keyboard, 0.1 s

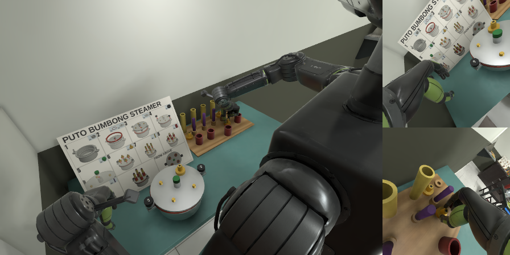R 155 610 829, 0 100 -1, 61 0 79, 9, tips 15 30 125, 15 65 126, 6 43 74, -10 40 66, -21 39 59. L -245 497 260, 0 100 0, 35 0 -94, 41, tips 15 -19 124, 23 -75 125, 6 -75 125, -10 -40 66, -22 -39 60. Base. Camera 1470, -4 62 78, 100 6 0

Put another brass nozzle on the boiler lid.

R> x4
